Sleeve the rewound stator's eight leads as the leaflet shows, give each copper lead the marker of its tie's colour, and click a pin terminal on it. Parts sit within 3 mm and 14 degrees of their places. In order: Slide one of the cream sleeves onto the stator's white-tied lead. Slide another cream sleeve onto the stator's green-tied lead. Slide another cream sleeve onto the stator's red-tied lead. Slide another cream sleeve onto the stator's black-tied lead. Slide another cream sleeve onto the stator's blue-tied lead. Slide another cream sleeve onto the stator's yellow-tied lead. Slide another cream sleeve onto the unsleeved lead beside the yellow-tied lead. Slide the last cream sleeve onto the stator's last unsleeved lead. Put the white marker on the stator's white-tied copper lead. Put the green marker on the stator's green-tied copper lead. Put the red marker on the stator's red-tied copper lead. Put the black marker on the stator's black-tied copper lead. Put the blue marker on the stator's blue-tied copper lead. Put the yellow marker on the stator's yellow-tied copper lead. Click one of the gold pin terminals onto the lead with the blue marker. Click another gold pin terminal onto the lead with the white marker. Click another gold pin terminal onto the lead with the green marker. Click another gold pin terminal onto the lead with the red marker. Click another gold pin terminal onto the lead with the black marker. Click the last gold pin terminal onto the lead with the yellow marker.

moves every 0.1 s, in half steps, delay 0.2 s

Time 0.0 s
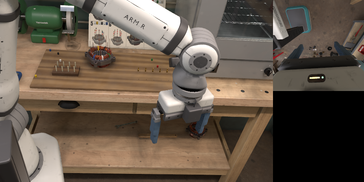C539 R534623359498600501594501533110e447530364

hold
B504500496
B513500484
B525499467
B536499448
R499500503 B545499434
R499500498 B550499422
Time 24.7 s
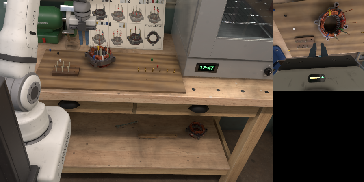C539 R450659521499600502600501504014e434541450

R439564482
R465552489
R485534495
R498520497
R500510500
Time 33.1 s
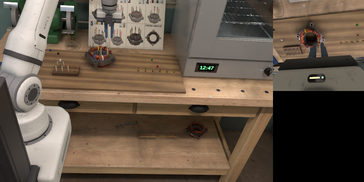C539 R478654537499600502600501504014e446550461

R412520435
R411530438
R412538440
R415544440
R417550441
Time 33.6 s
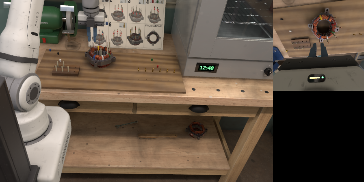C539 R458655524499600502600501504014e437541451

R422554445
R435558454
R449556464
R472546478
R489532490
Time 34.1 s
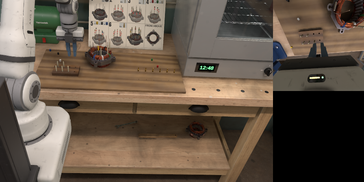C539 R437670509499600502600501504014e428539450

R499518498
R500510500
hold
hold
hold
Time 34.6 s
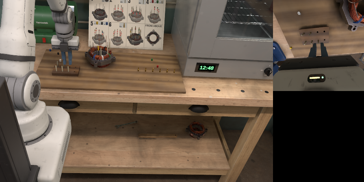C539 R434676507499600501600501504014e428541452

R500504500
R500510500
R500520500
R499526498
R499528498
R500524500502500499486
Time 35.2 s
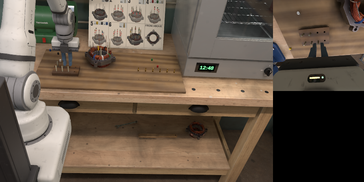C539 R434678507499600501600501504014e428542454

R500514500
hold
hold
R500500500
hold
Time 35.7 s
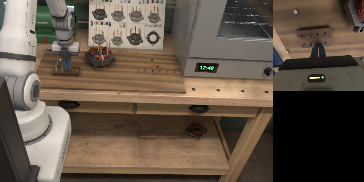C539 R434683507499600502600501504005e428544458

hold
R500498500
R500488500
R501472502
R506446506
R514426515
R530418528
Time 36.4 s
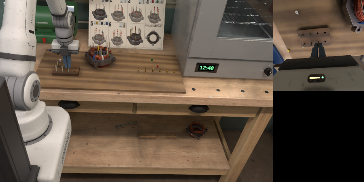C539 R435677508499600502600501504004e428542454

R547420544
R559428555498500501500
R563434562
R565442565
R568448566
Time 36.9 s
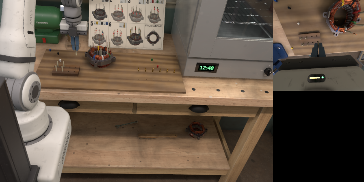C539 R445660517498600502600502504004e430539448

R572454568
R573458570
R574464571
R570472569
R562482560
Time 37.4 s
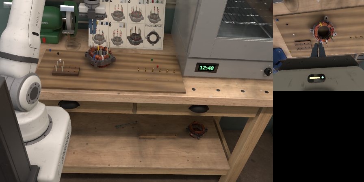C539 R463647534498600501600502504004e438543454

R549494547
R527506528
R512514511
R503514501
hold
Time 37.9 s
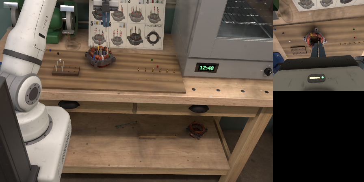C539 R475645546498600501600502504004e445552464

R500502500
hold
hold
R499500498
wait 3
R500502500
R499508498
R499516498
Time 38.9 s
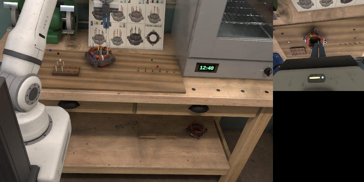C539 R475646546499600502600501504004e445553465

R499516498
R500512500
R500508500
R500508500
hold
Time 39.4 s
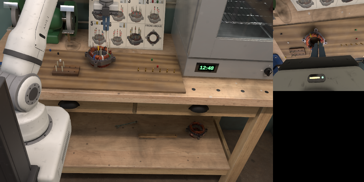C539 R475649546499600502600501504004e445553465

hold
hold
R500502500
R500514500
R500532500
R500556500
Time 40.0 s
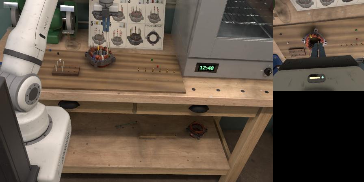C539 R475651546499600502600501504004e445554466

R500568500
R499560498
R500540500502500499515
R501520497502500499510
hold
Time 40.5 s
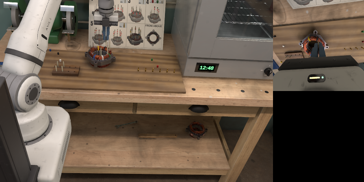C539 R475664546499600502600501504004e447558470

hold
hold
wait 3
R500496500
R500486500
R500470500
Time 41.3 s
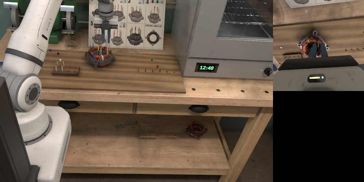C539 R475666545499600502600501504014e447558470

R500448500
R493434497
R477440486
R456462471
R432488456
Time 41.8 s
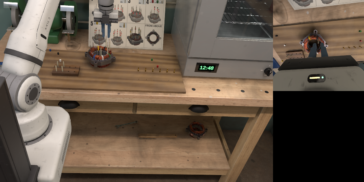C539 R475657545499600502600501504014e446555467

R416508447
R410524441
R410534441
R411540443
R412544444
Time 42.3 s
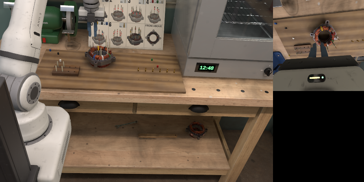C539 R455655533499600502600501504014e435544457

R413548446
R417552448
R428552454
R443550463
R467540478
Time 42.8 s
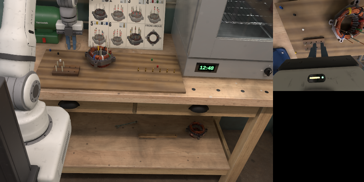C539 R435666521499600502600501504014e428542454

R486530490
R497518499
hold
R500502500
hold
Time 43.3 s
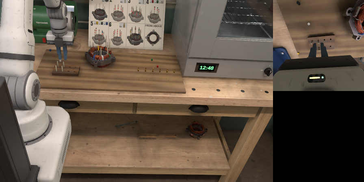C539 R427675516499600502600501504014e424544457

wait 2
R500504500
R500512500
R500520500
R499526498
R499526498
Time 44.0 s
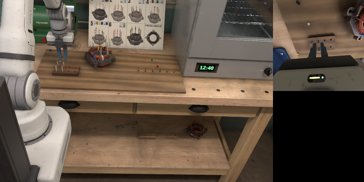C539 R427677516499600502600501504014e424544458

R499524498500500500486
R502516499
hold
hold
hold
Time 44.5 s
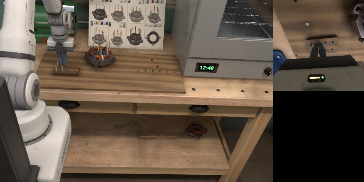C539 R427683516499600502600501504005e425547462

hold
R500498500
R500486500
R501468502
R509440504
R525420506
R546412513
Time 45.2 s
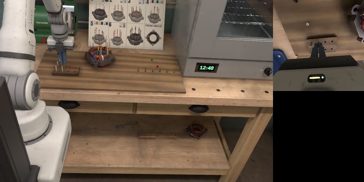C539 R427679516499600502600501504004e425544458

R563414521
R577420524
R584426527
R588432527
R587440528
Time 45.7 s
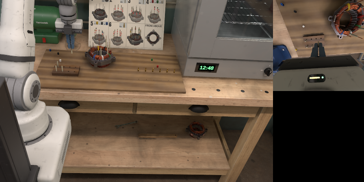C539 R442657520499600502600501504004e430539448

R577452524
R561468518
R536488512
R518504505500500500500
R504508502
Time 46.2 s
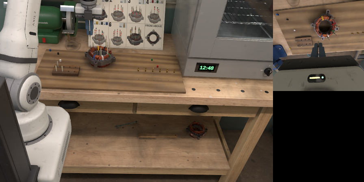C539 R461645526499600502600501504004e437540448

R500506500
hold
R500502500
hold
hold
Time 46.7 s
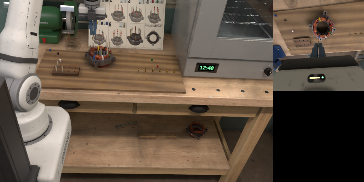C539 R462646526499600502600501504004e437540449

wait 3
R500502500
R499510498
R501516497
R501516497
R500510500
R500508500
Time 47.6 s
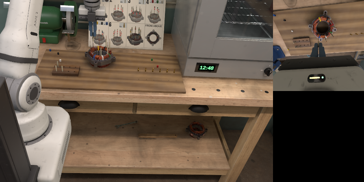C539 R462648526499600502600501504004e437541450

R500506500
hold
hold
hold
R500508500
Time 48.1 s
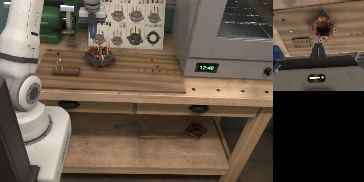C539 R462650526499600502600501504004e438541451

R500522500
R500544500
R500566500
R499568498
R500552500500500500514
R499528498500500500510
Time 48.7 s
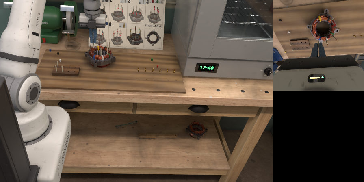C539 R462659526498600502600501504004e439544455

R499512498
hold
hold
hold
hold
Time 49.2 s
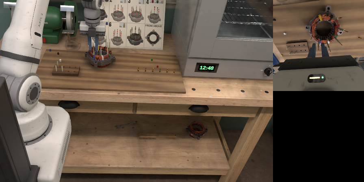C539 R462666526498600502600502504018e440546458

hold
hold
R500496500
R500486500
R500472500
R500452500
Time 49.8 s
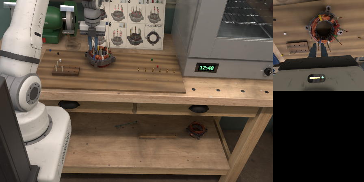C539 R462665526498600502600501504014e440546458

R497442499
R485450491
R467472481
R444498467
R425520457
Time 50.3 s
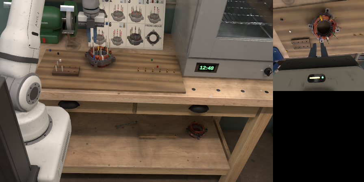C539 R460654525498600502600501504014e438542452

R417536451
R417544451
R418552453
R422556455
R433556462
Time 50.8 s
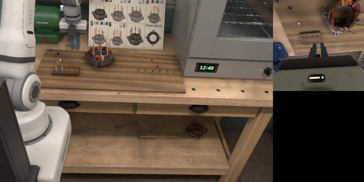C539 R439663513499600502600501504014e429538447

R450552470
R472542482
R488530493
R497516499
R500508500
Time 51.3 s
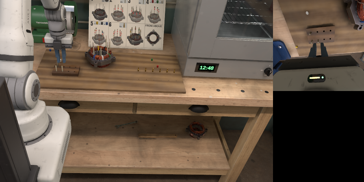C539 R427675507499600502600501504014e424540451

hold
hold
hold
R500504500
R500510500
R500520500
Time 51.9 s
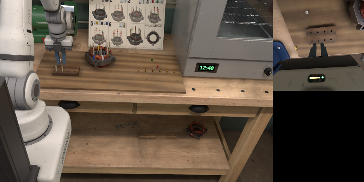C539 R427676507498600502600501504014e425541452

R500526500
R502528499
R501522497500500500486
R500514500
hold
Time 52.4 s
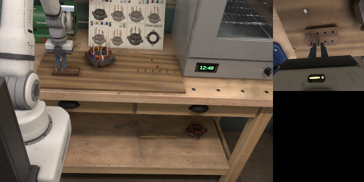C539 R428682507498600502600502504014e425544457

hold
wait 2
R500498500
R500488500
R502472499
R506446506
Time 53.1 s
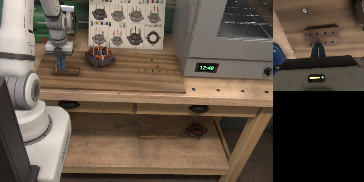C539 R428683507498600502600502504004e425544457

R514426515
R529418531
R543420546
R555428560
R560436564
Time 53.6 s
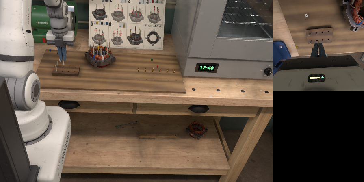C539 R432667511498600502600502504004e427538448

R562442567
R566448570
R568454573
R569458575
R569464575
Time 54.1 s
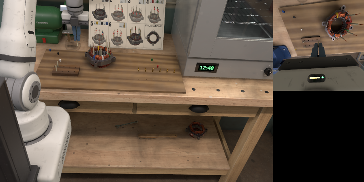C539 R446652526498600501600502504004e431540451

R567470571
R557482563
R546494549
R525508529
R512514511
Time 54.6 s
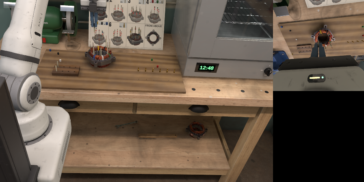C539 R464644545498600501600502504004e440550463

R504512502
R500508500
R500504500
hold
hold
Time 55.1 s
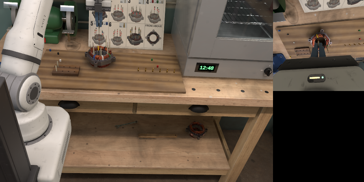C539 R466646548498600502600501504004e441552465

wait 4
R500502500
R499508498
R499516498
R499516498
R500512500
R500508500
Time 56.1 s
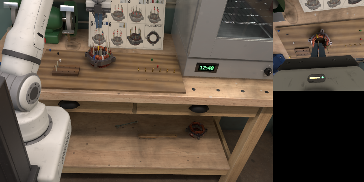C539 R466648547498600502600502504004e441552466

R500506500
R500504500
hold
hold
R500502500
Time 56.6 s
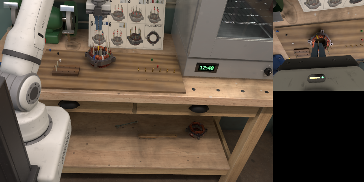C539 R466650547498600502600502504004e441553466

R500514500
R500532500
R500556500
R500570500
R500562500
R500542500502500499515
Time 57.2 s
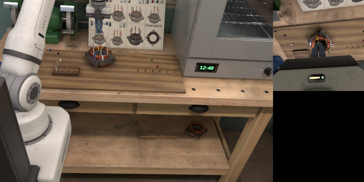C539 R466657547498600501600502504004e442555468

R500518500502500499510
hold
hold
hold
hold
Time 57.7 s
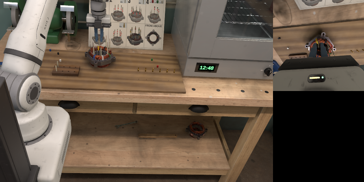C539 R466666547499600502600501504017e443558471

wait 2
R500496500
R500486500
R500470500
R499448498
R495434496
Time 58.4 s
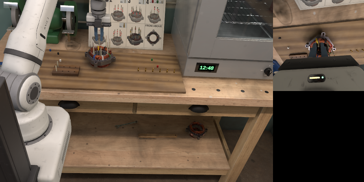C539 R466663548499600502600501504014e442557470

R480440484
R460460471
R435488454
R419508443
R413526437
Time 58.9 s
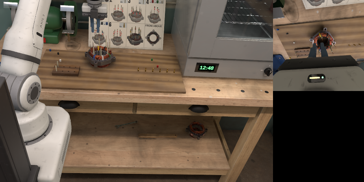C539 R458652542499600502600501504014e437549462

R413534437
R414540439
R415544440
R417548441
R421552443
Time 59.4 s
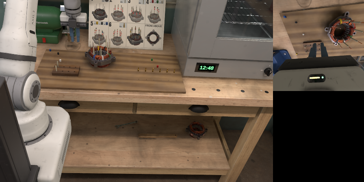C539 R438660528499600502600501504014e430543456

R433552450
R446550461
R468540475
R485530488
R496518498
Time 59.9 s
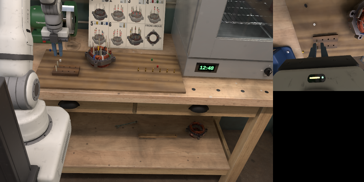C539 R421672516499600502600501504014e422542455

R500508500
hold
R500500500
hold
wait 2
R500504500
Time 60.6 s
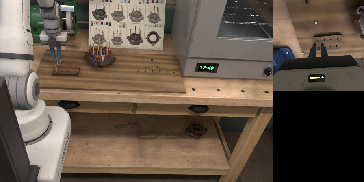C539 R420676516499600502600501504014e421544457

R500512500
R500520500
R500528500
R500528500
R500522500500500500486
R502514499
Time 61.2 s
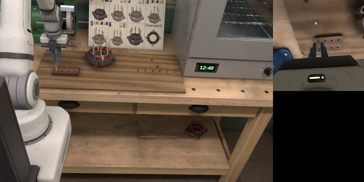C539 R420680516499600502600501504014e421546461

hold
hold
hold
hold
R498496501
